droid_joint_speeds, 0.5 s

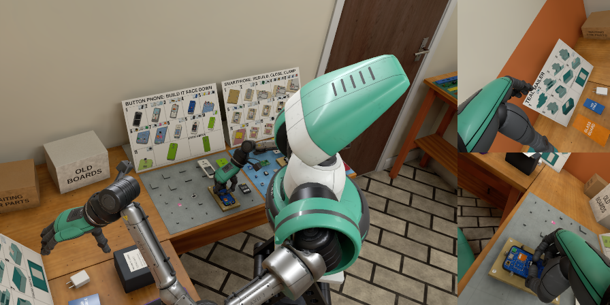R joints -50 39 23 110 -98 47 127, 226 -369 846, -7 12 -99, 86 51 0, 0, tips 17 35 106, 19 57 107, 6 43 67, -10 41 59, -22 41 53. L joints 63 41 -23 99 48 -106 25, 530 276 1293, 0 0 -100, -100 0 0, 96, tips 15 12 123, 21 -106 124, 4 -106 125, -13 -107 122, -28 -104 102. Torso joints 407. Base. Camera 237 854 2098, 0 -76 -64, -99 -8 11

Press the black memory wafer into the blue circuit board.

[0.02, -0.02, -0.02, -0.05, 0.04, -0.02, -0.05, 1.00, 0.000, 0.000, 0.000, 0.000, 0.000, 0.000, 0.000, 0.000, 0.000, 0.000, 0.000, 0.000, 0.000, 0.000, 0.000, 0.00, 0.00, 0.00, 0.00, 0.00, 0.00, 0.00, 0.00, 0.000, 0.000, 0.000, 0.000, 0.000, 0.000, 0.000, 0.000, 0.000, 0.000, 0.000, 0.000, 0.000, 0.000, 0.000, 0.000, 0.000, 0.000, 0.000]
